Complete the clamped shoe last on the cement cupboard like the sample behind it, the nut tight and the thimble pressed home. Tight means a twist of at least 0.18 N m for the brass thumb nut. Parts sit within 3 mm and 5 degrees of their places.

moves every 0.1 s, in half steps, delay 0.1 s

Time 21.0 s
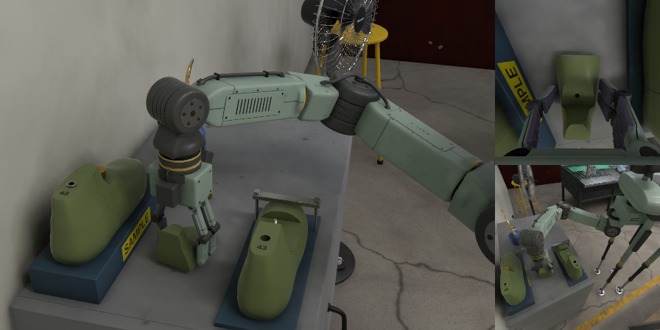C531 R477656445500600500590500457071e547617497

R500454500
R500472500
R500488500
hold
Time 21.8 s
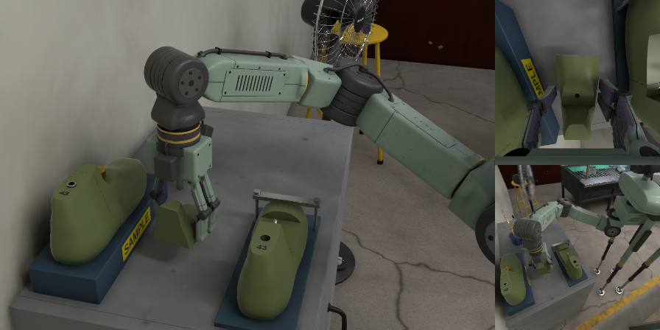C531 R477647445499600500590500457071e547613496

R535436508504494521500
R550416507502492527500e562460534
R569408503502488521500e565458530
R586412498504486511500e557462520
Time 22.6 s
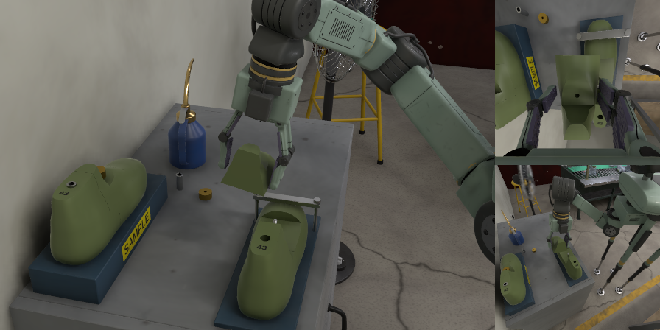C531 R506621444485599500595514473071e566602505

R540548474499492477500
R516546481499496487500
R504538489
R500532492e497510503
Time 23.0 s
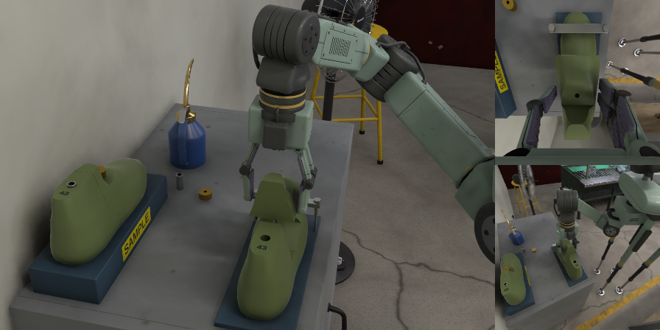C531 R513632438499600499598501478071e563606506

R499522494
R499512496
R498506498
hold
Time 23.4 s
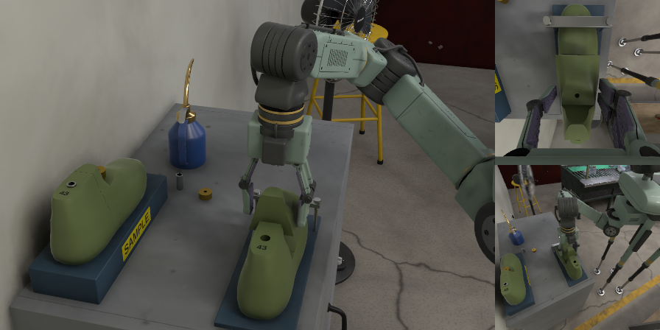C531 R513636437499600499598500478071e562607506

hold
hold
R502502500
R502508498502500502500
R502512498503500507500
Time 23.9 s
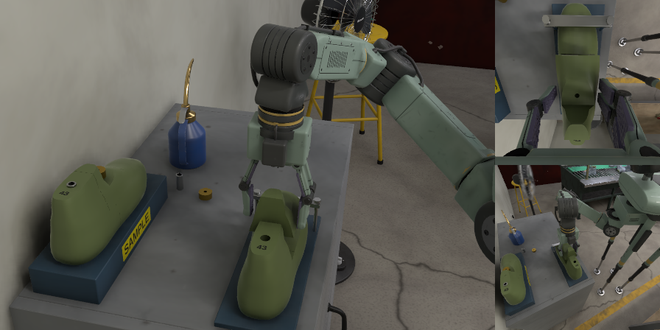C531 R513637437499600500598501478071e563608506

R504512499503500507500
R504512501501500504500
R502514500
hold
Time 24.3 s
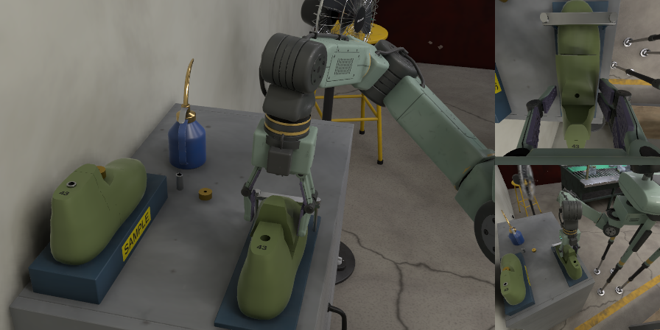C531 R513640437495600501598505478071e564609508

hold
hold
R502508500498500498500
R500518500499500496500
R500522500499500494500
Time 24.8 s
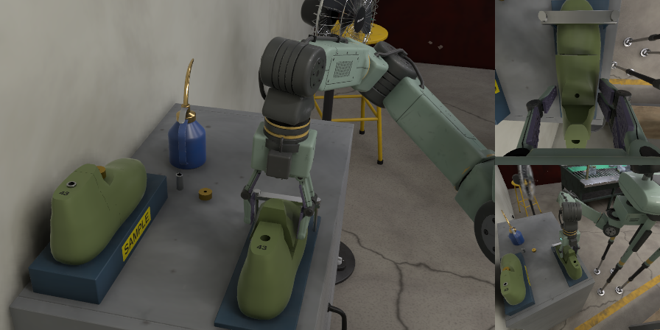C531 R513641437496600500598504478071e563611508

R500518500
R500514500499500496500
R500510500e500502500
R500508500e502500500
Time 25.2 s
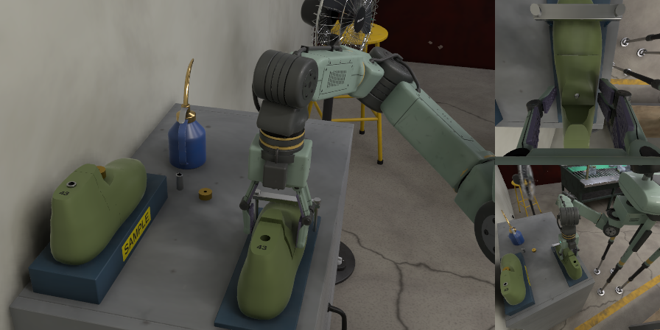C531 R513645437499600500598501478071e562612508

R500504500e502498500
R500502500500500498500
hold
hold
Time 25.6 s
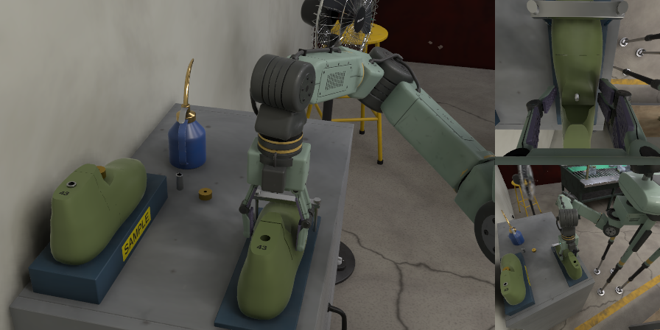C531 R513646437500600500598500478071e562612508

R500500500500500500514
hold
hold
hold
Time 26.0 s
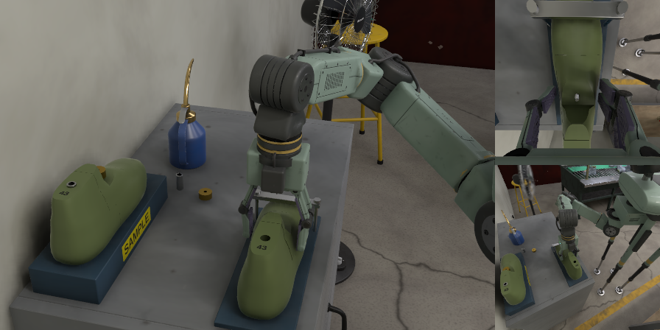C531 R513646437500600500598500478079e562612508

hold
hold
R500496500
R500482500
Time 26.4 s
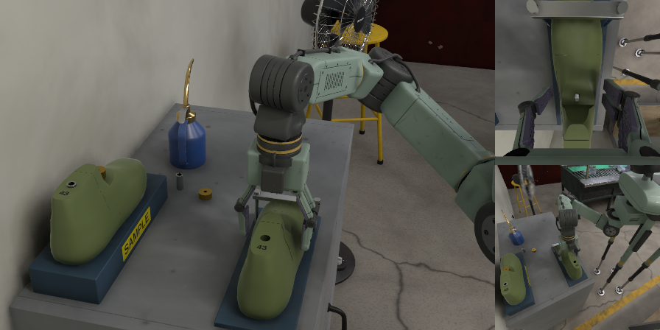C531 R513646437500600500598500478085e562612508

R500466500
R500448502500500502500
R498434510501502506463
R492432535504502517500e532470505
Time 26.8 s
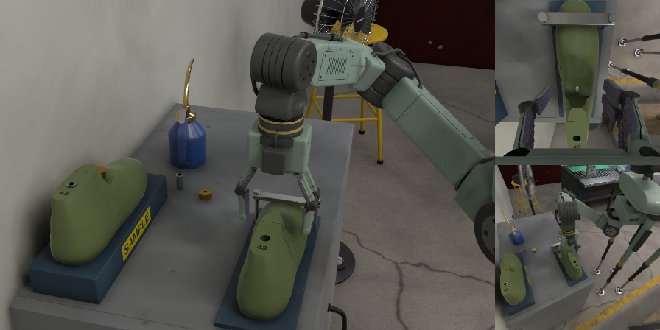C531 R513635438498600500597502478084e563608507

R485438562506502528500e553480520
R476454585507506532500e562502534
R467476597507508532500e574502536
R453506602507508524500e569504531
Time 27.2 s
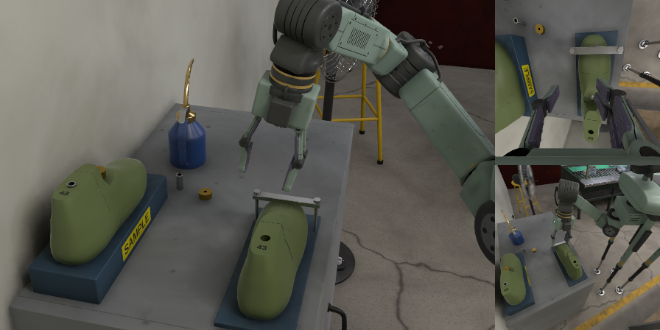C531 R509625453479598504594522475058e572606511

R443530604507508514500e542518523
R436550599502508500500e507532516
R437560585498508489500e480532506
R442566571494506478500e458528495
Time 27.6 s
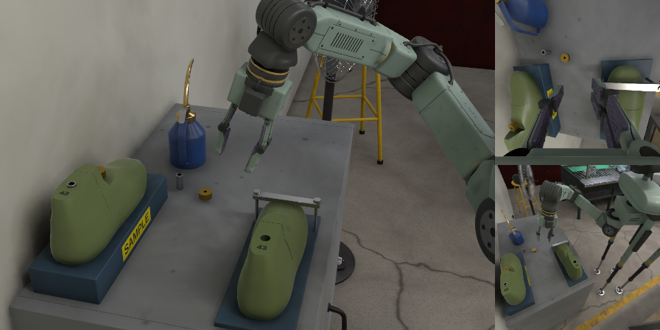C531 R495634477475596508592527470048e580611516

R446568562490506471500e449526489
R457556546491504474500e453506482
R470540532494504478500e465490480
R479526520495502485500e473492484
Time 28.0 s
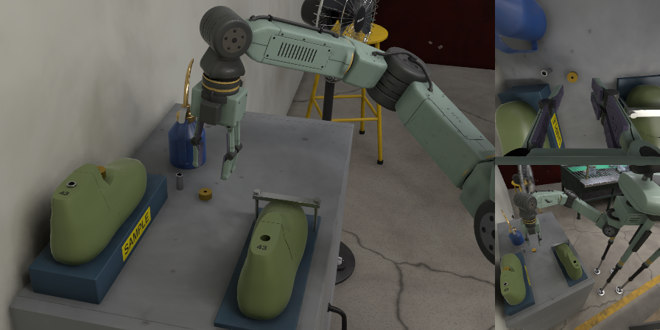C531 R486645487493600502594508466048e572614514

R485518513496502491500
R490512510499502496500
R495506505500500498500
hold
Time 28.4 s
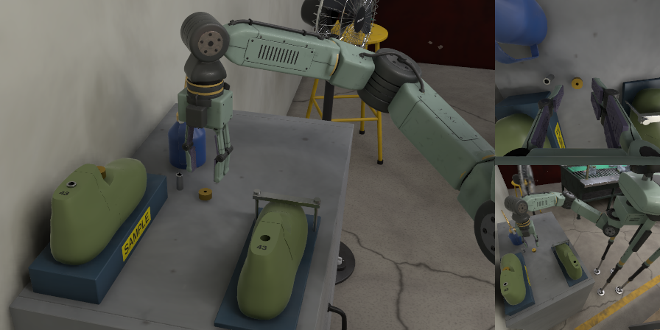C531 R483648490499600500594500465048e567614512

hold
hold
R500520500
R500540500
R500548500
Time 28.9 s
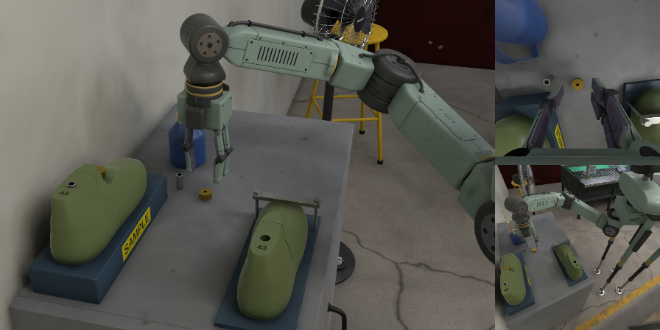C531 R483652490500600500594500465048e567616512

R500544500500500500487e503516507
R500534500
R500520500
R500508500
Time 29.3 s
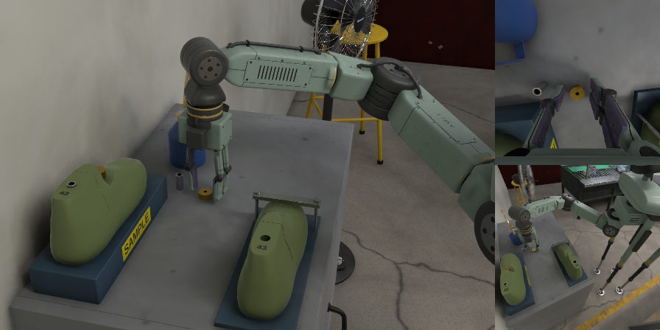C531 R483660490500600500594500465037e568620514

hold
hold
R500500500500500500465
hold
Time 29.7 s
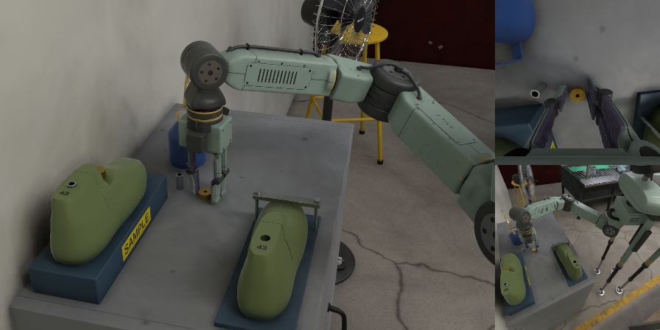C531 R483661490500600500594500465034e568620514

hold
hold
hold
hold
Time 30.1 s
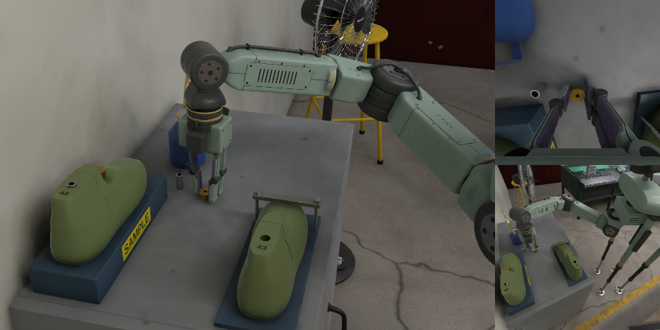C531 R483661490500600500594500465024e568620514

R500490500
R500474500
R500456500
R500442500
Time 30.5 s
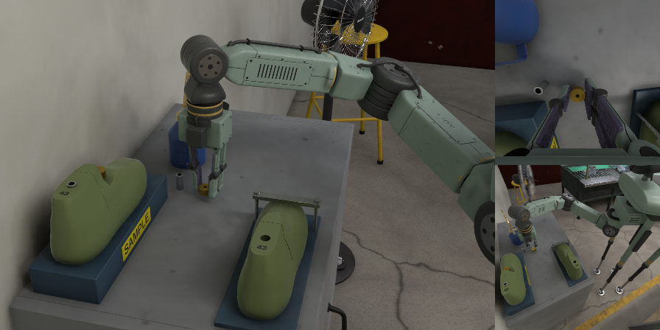C531 R483655490500600500594500465024e567618513

R500446500e497468487
R500466500
R502484500
R500494500
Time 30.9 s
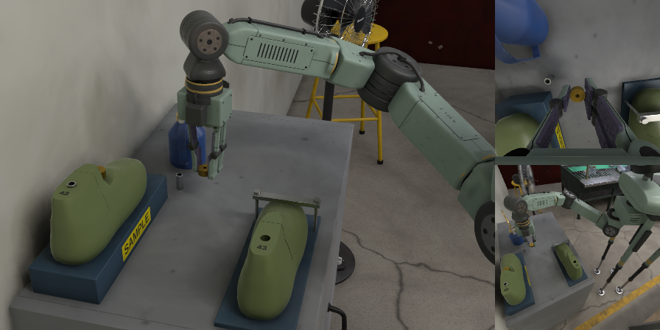C531 R483647490500600500594500465024e567613511

hold
R500500500
hold
R503496497500500502500
R508486490503498507500
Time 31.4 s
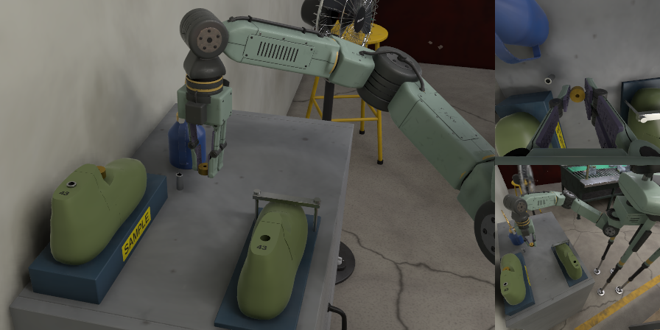C531 R483647490499600500594501465024e567613511

R519470480507494516500
R530450464509490524500
R539438453510488529500e560472515
R543432444512488529500e559466509
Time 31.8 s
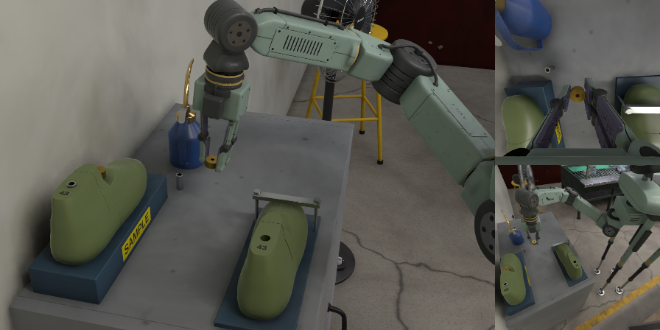C531 R488639484485599506594516470023e574610513

R549432435509486523500e543468501
R555432426506484511500e526468493
R555442418500482500500e503466484
R556456410498480489500e487466477
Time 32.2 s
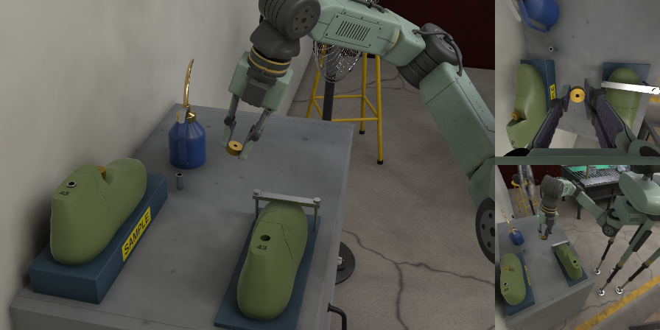C531 R501622467470595509594531484023e584601513

R552480409495482476500e467472472
R546504410493484466500e449480469
R538524420494486464500e447488470
R529540433494490470500
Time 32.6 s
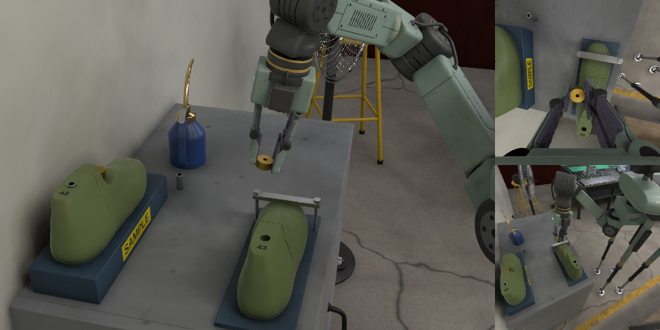C531 R511622448489599503599511495023e575596507

R519544451494492478500
R508542471497496487500
R501534486
R498528491
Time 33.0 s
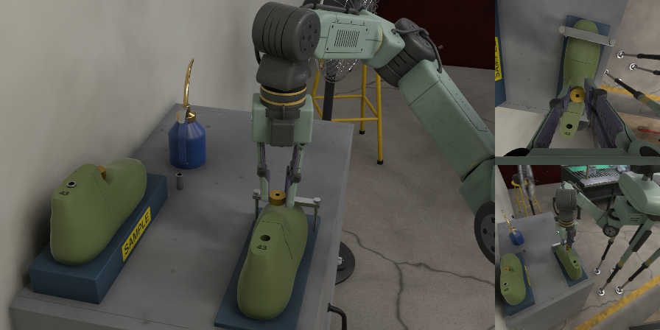C531 R514631440500600501600500498023e569599505

R497522493e498504502
R499514496
R500506498
R500502500
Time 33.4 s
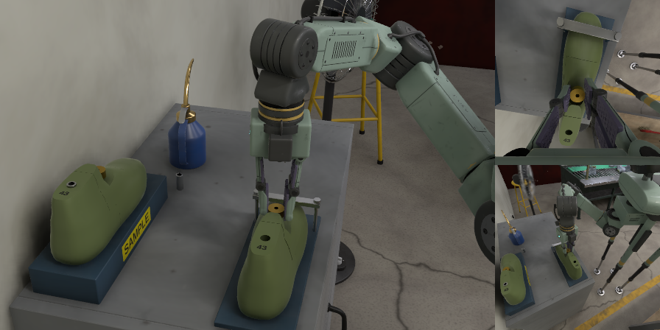C531 R513635439500600501600500498023e569599506

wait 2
R500500502
R500502502
R500506500
R500510500
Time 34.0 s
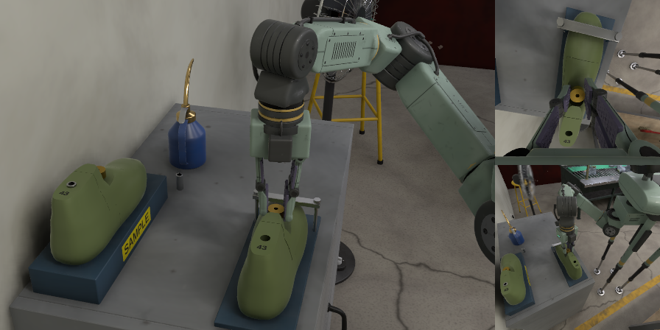C531 R513635440500600501600500498023e569600506

hold
hold
R500500500500498498500
hold
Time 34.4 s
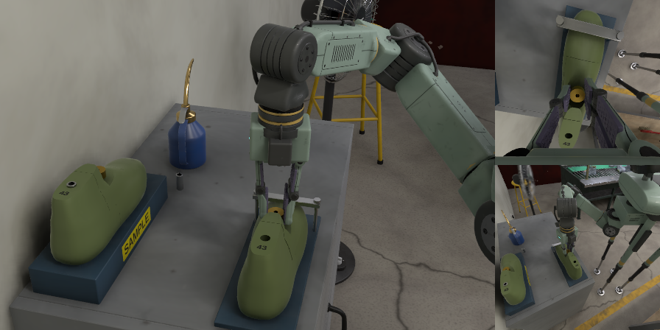C531 R513636440500600500600500498023e568601506

R500500500500500500500
hold
R500504500
R500508500
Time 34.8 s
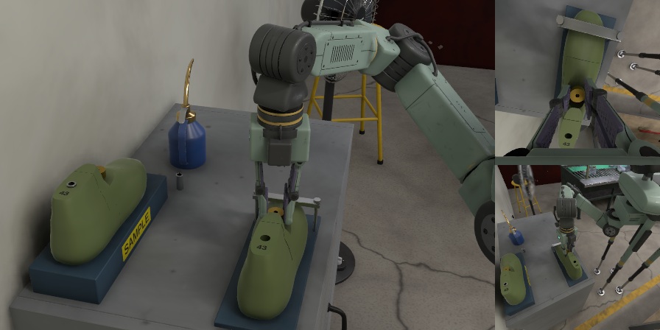C531 R513636440500600500600500499023e568601506

hold
R500502500500502500500
hold
hold
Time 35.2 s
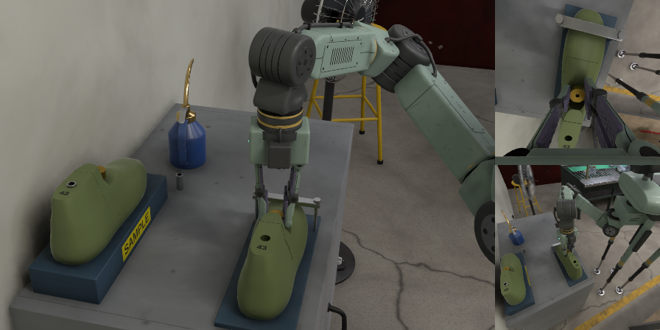C531 R513638440500600500600500498023e568601506

R500502500500500500515
R500502500500500500512
hold
hold
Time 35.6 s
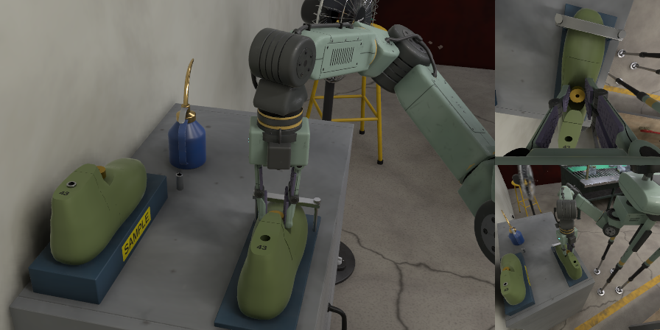C531 R513638440500600500600500498031e568601506

R502500502
R501500516
R500500531
R503498544500506500500e529506518
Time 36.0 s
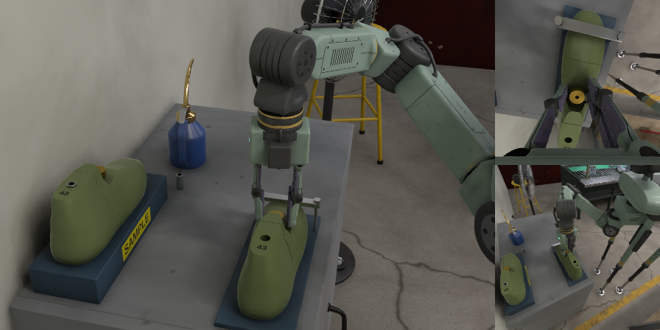C531 R513638442500600500600500498035e570602508

R504498546498520500465e537500518
R499498535500548500500e535482508
R494500517500576500500e526472495
R492500507500594500500e511484496
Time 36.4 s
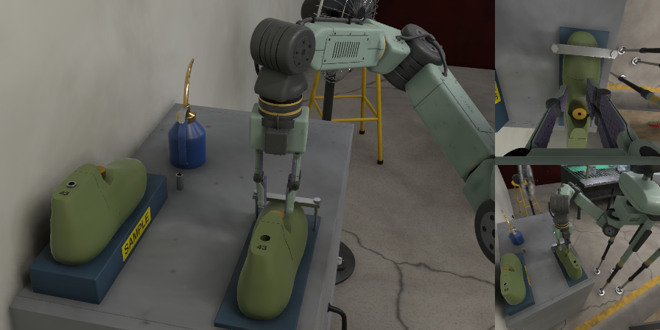C531 R513638450500600500598500479028e576601510

R491502504500600500500e494504499
R490504500500600500500e493502496
R491504496500600500500e493498494
R491502492500598500500e484504497
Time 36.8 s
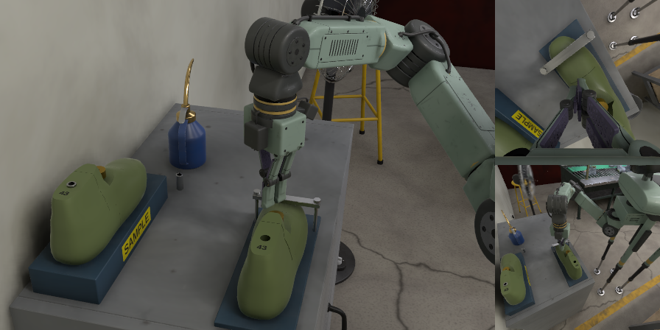C531 R511638451500600499551499414000e576599509

R490502488500592500500e485500495
R491504486500580500500e481504494
R494504482500562500500e484500490
R493502474500520500500
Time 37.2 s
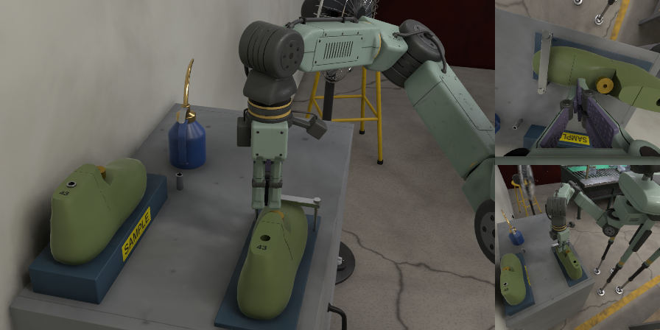C531 R509639448500600500489500401000e573600508

R499500469500488500500
R519500478500498500500
R543500483498522500500e516502510
R557500473498532502500e515510514
